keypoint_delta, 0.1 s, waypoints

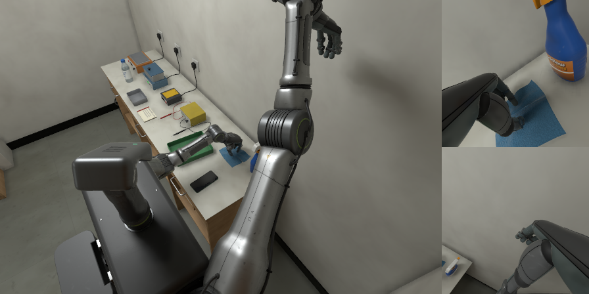R 258 411 732, 0 100 0, 83 0 56, 114, tips 18 -13 147, 25 124 148, 5 125 149, -15 125 145, -33 123 122. L 48 1163 999, 0 100 0, -80 0 -59, 15, tips 18 -33 148, 18 -79 149, 8 -52 89, -12 -48 78, -25 -46 71. Camera 2038, -2 74 67, 100 3 0

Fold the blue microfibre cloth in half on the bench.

R501500499499501501499500501t500500500 L500507501504500503497500498t500500500i500500500m500501499r500501500l501500499
